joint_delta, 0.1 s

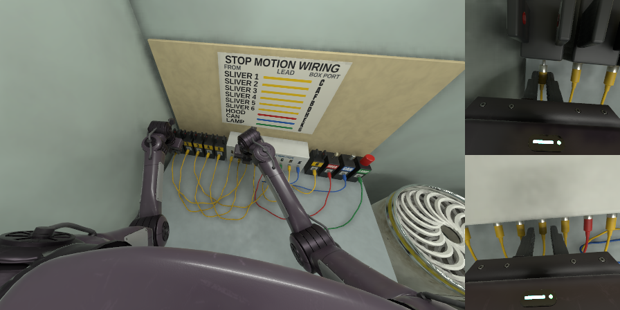R joints 27 -7 -30 77 -15 -91 47, 568 21 76, 26 -1 -97, -2 -100 0, 27. L joints 17 6 19 87 -13 -89 -9, 572 384 66, 26 9 -96, -2 -100 -10, 13. Torso joints 825. Base. Head 10 52. Camera 131 15 679, 60 11 -79, 17 -98 0

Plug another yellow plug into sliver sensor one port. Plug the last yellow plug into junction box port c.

R477506497568502459507500 L499500501502500499500487 B500500500
